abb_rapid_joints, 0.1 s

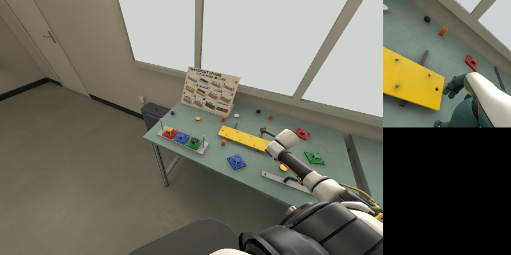R joints -10 53 80 18 -57 71, 346 -654 883, -1 -1 -100, 46 -89 0, 50, tips 15 14 124, 24 79 125, 7 79 125, -10 40 66, -21 39 59. Torso joints 453. Base. Head -22 45. Camera 65 -37 1558, 66 -26 -71, -37 -93 0
MoveAbsJ [-10.5,53.5,80.3,18.5,-56.6,70.6], vmax, fine, tool0;
g_MoveTo 50.3;
Set_thumb [15.2,14.0,124.3];
Set_index [24.1,79.5,125.4];
Set_middle [6.7,79.1,125.0];
Set_ring [-9.7,40.4,66.0];
Set_little [-21.3,39.0,59.4];
Set_torso [452.8];
Set_base [0.0,0.0,0.0];
Set_head [-21.9,45.0];

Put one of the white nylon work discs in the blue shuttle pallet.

MoveAbsJ [-20.3,60.4,76.6,24.5,-46.4,75.4], vmax, fine, tool0;
g_MoveTo 50.5;
Set_thumb [15.3,13.8,124.3];
Set_index [24.1,79.3,125.4];
Set_middle [6.7,79.5,125.0];
Set_little [-20.9,39.1,59.1];
